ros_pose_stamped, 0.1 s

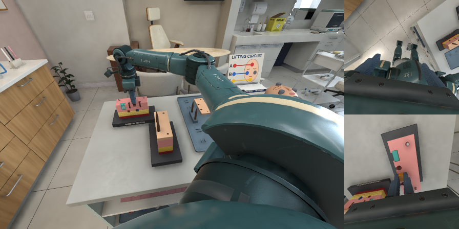R 565 -382 1006, 0 0 -100, 75 -66 0, 11. L 257 131 1387, 0 0 -100, 0 -100 0, 110. Base. Head -52 40. Camera 82 -67 1373, 47 -60 -64, -79 -62 0
right_pose: {position: {x: 0.5645, y: -0.3825, z: 1.0056}, orientation: {x: -0.912, y: -0.411, z: 0.001, w: 0.002}}
right_gripper: {position: 0.0109}
left_pose: {position: {x: 0.2572, y: 0.1307, z: 1.3872}, orientation: {x: 1.000, y: 0.000, z: 0.000, w: 0.001}}
left_gripper: {position: 0.1100}
base: {forward: 0.0000, left: 0.0000, turn_left: 0.000}
head: {pan: -0.906, tilt: 0.697}

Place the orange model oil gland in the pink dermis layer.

right_pose: {position: {x: 0.5637, y: -0.3831, z: 1.0036}, orientation: {x: -0.912, y: -0.410, z: 0.001, w: 0.001}}
right_gripper: {position: 0.0000}
left_pose: {position: {x: 0.2570, y: 0.1308, z: 1.3874}, orientation: {x: 1.000, y: 0.001, z: 0.000, w: 0.001}}
base: {forward: 0.0000, left: 0.0001, turn_left: 0.000}
